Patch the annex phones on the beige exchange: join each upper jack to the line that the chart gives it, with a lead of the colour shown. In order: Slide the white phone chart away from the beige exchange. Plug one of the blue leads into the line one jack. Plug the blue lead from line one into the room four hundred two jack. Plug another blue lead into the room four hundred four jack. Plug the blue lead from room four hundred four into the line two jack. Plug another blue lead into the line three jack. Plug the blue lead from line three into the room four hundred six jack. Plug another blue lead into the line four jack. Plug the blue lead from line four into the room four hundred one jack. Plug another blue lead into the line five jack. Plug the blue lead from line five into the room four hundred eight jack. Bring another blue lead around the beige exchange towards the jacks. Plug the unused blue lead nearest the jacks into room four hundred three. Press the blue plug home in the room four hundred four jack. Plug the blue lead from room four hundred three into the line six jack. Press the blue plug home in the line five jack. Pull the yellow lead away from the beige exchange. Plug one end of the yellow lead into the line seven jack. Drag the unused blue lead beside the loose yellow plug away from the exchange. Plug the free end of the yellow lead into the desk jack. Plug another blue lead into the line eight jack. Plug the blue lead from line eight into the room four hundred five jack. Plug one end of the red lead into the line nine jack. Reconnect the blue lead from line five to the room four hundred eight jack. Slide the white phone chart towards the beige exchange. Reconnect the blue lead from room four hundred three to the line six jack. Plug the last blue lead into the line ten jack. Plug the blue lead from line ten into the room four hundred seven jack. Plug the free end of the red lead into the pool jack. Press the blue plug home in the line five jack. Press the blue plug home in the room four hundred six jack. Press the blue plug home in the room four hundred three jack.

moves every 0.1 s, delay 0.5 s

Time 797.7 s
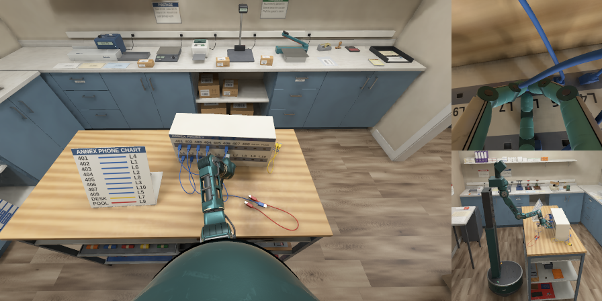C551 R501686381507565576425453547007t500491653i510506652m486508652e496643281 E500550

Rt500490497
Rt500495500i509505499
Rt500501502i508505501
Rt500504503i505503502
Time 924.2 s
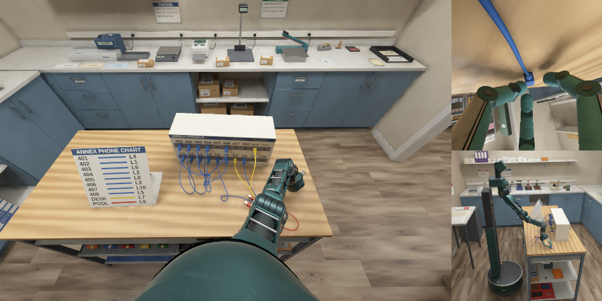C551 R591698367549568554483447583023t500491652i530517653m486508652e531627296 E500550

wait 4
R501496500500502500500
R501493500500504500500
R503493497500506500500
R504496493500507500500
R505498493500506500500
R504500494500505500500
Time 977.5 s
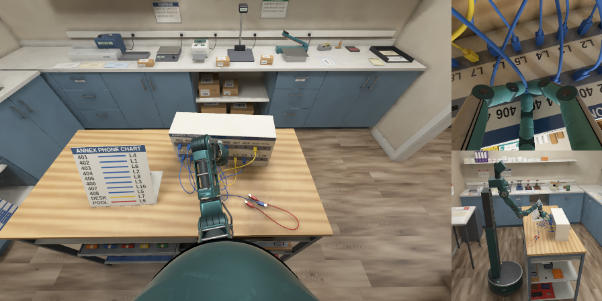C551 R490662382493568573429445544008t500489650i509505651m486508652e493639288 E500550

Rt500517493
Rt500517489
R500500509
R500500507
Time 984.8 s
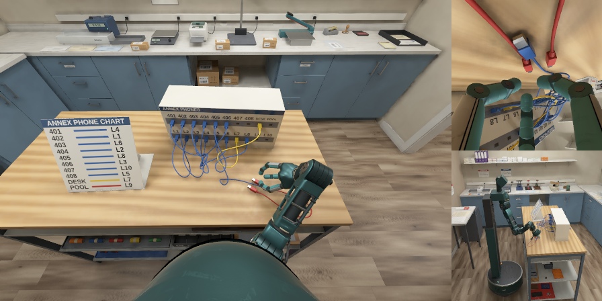C551 R539652341436567537423446465023t500482652i522513652m486508652e528642272 E500550

hold
Rt500510500
hold
hold
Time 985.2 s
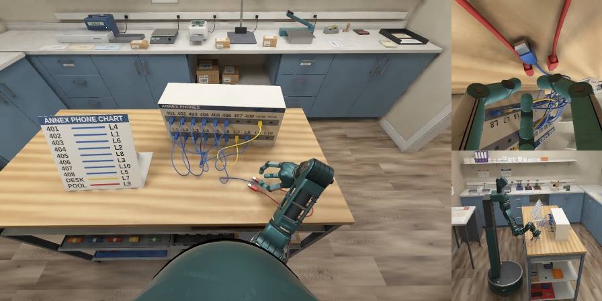C551 R539651341436567537423446465023t500482652i522513652m486508652e528643273 E500550

hold
hold
hold
hold
hold
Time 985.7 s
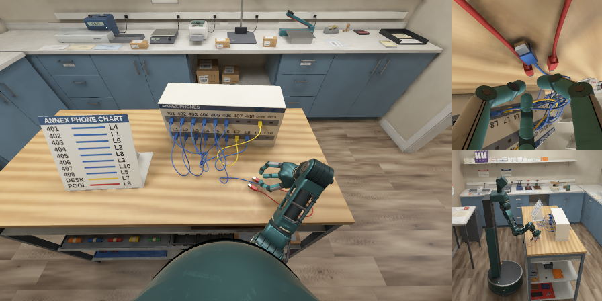C551 R539651341436567537423446465017t500491653i522513652m486508652e528643273 E500550

hold
R498503501500501500500
R496506502
R496508502500501500500
R498508501
R499508500
R500507500
R500506500
R500505500
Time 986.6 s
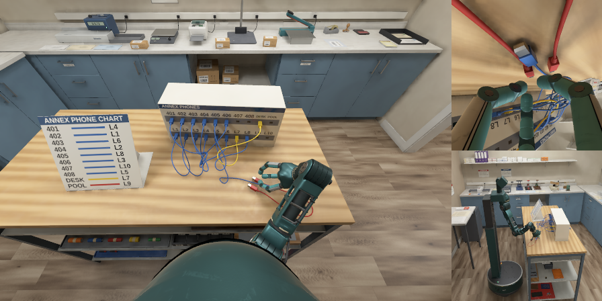C551 R538652341436567538423446466016t500492652i522513652m486508652e527643272 E500550

hold
R500502500
hold
hold
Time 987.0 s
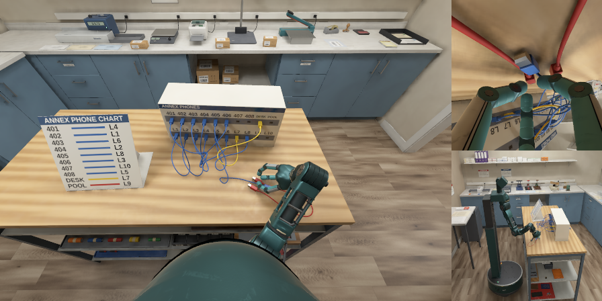C551 R537656342436567538423446466016t500492652i522513652m486508652e526644271 E500550

hold
Ri491495500
Ri489493499
Ri488493498
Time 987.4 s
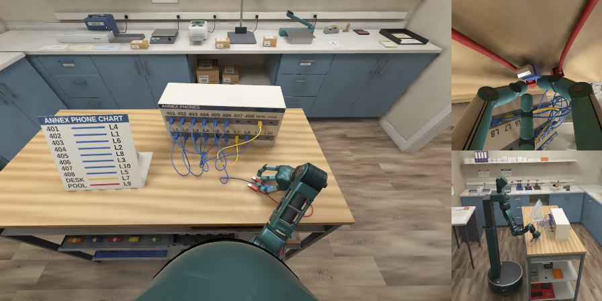C551 R537657342436567538423446466016t500492652i522513652m486508652e526644270 E500550

Ri486492496
R500500500i486492495
Rt500504498
Rt500506497
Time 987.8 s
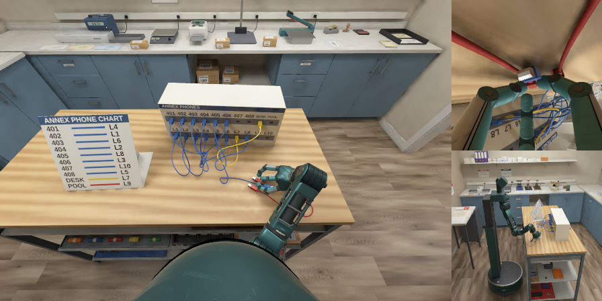C551 R537657342436567538423446466015t500492652i520512652m486508652e525644270 E500550

Rt500509495
Rt500511494
hold
hold
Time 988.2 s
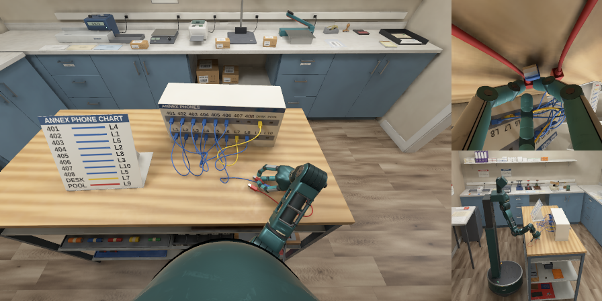C551 R537657342436567538423446466013t500489654i515509654m486508652e526644271 E500550

hold
R502496502
R505492506
R507489512499501502500
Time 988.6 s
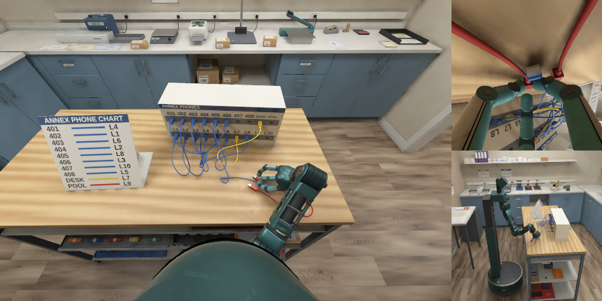C551 R537657341436567538423446466012t500490653i515509654m486508652e526644270 E500550

R508488515498503505500
R506490514496504509500
R504493511495506511500
R502495508495506512500
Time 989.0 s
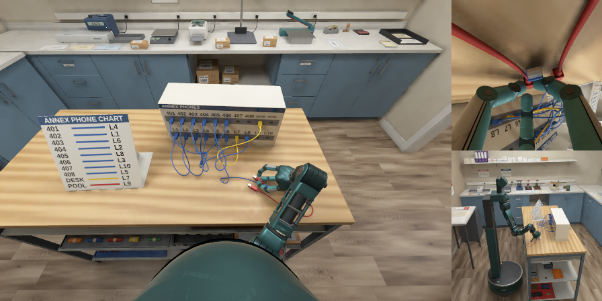C551 R538657342436567538423446466012t500491652i516509655m486508652e526644271 E500550

R502496506495506512500
R501497505495506513500
R501497505494507513500
R501498505494506513500
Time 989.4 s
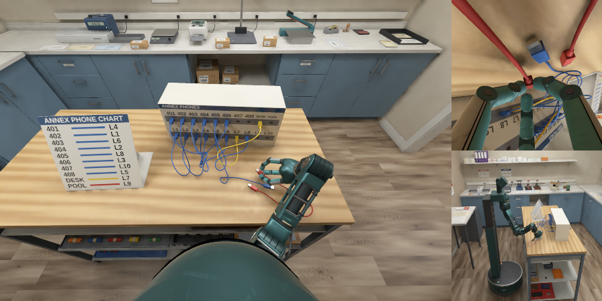C551 R540652347433564538426440471012t500491652i516509655m486508652e531640276 E500550

R501497505495506512500
R501498506495506512500
R501498507495506513500
R501498507494506513500
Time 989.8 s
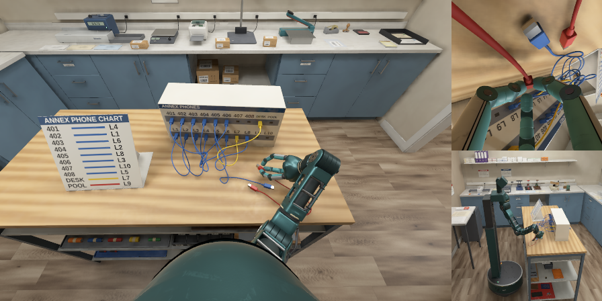C551 R541650350426554540436426482012t500491652i516509655m486508652e534637279 E500550

R500498507494507513500
R500497507495506512500
R500498506495506512500
R500498506495506513500
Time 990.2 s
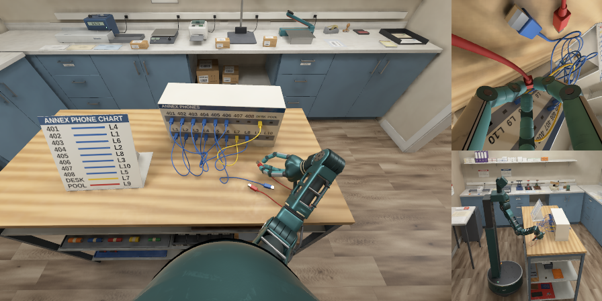C551 R541649352421544543449414494012t500491652i516509655m486508652e537634281 E500550

R499498507494506513500
R499498507494506513500
R499499507495506512500
R500499507495507512500
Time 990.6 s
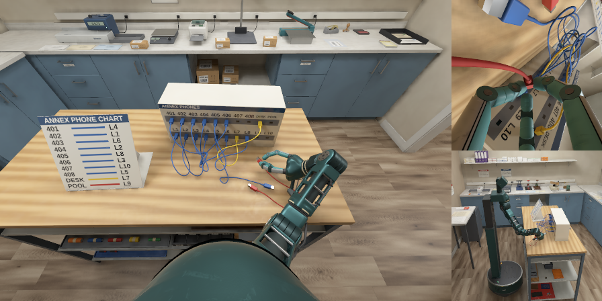C551 R541648355418532547466406505012t500491652i516509655m486508652e540632283 E500550

R500499507495507513500
R499499506494506513500
R499499506494506513500
R499500506495506513500
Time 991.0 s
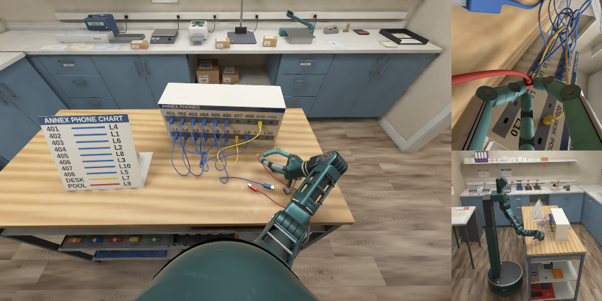C551 R541647358417521552484402515012t500491652i516509655m486508652e542630284 E500550

R499501506495506513500
R499501505495506512500
R499501504494506512500
R499502503494506513500
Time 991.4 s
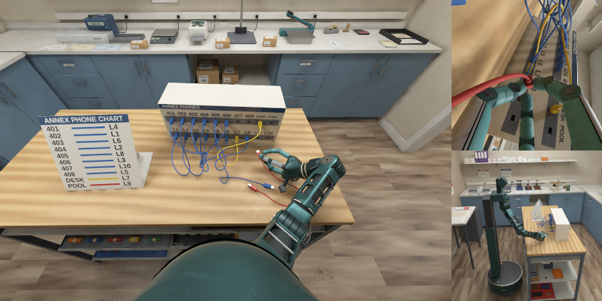C551 R540646361419511558504403524012t500491652i516509655m486508652e543629284 E500550

R499501504495506513500
R498501505495506513500
R497501506495506512500
R497503511495506511500
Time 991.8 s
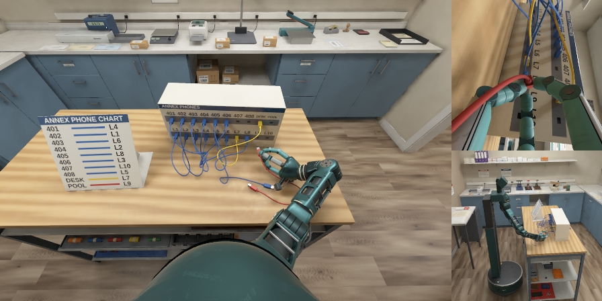C551 R540646364423501564524408530012t500491652i516509655m486508652e543629284 E500550

R497503516496505509500
R498503522
R499503524499501502500
R499502519
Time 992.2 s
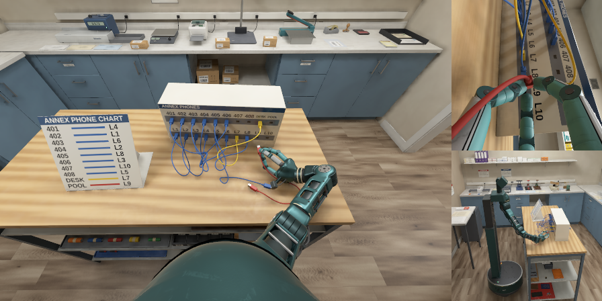C551 R540646366430493571543416534012t500491652i516509655m486508652e542630283 E500550

R499501512500500500500
R499500505
hold
R500500500
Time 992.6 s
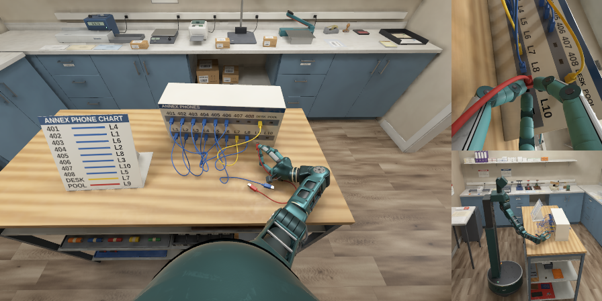C551 R539647372436489576555425536012t500491652i516509655m486508652e542628287 E500550

hold
hold
R501501501501501501500
R502502501502502502500
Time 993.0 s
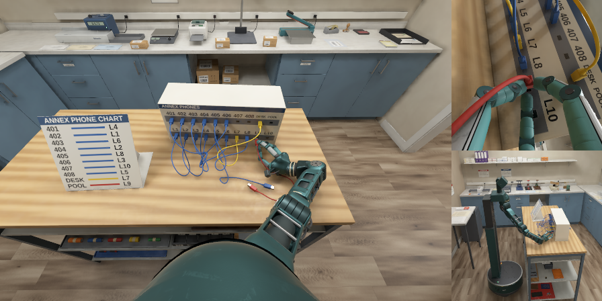C551 R538648378436488576556425535012t500491652i516509655m486508652e545622292 E500550

R502502502
R502502502
R501502502
hold
R500502500
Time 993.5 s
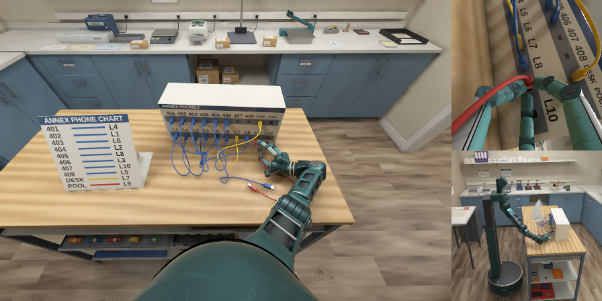C551 R538648378436488576556425535012t500491652i516509655m486508652e545622292 E500550

hold
hold
R500500499500499500500
R500500499498499499500
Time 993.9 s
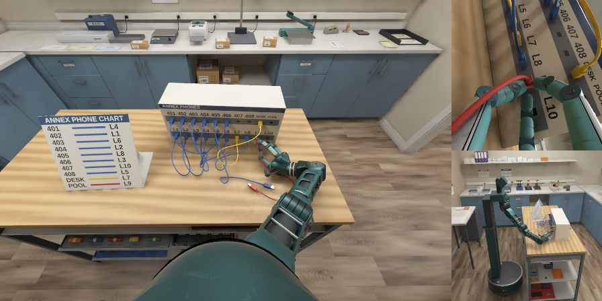C551 R540648379438487577557425534012t500491652i516509655m486508652e546620293 E500550

hold
R499499499
R499499499501500500500
hold
hold
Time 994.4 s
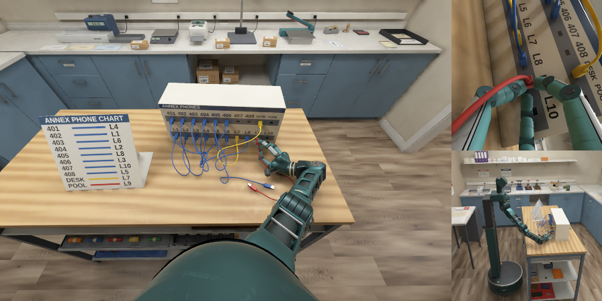C551 R540648380438488577556425534012t500491652i516509655m486508652e546620293 E500550

R500499501
R500498501
R499498502
R499499502
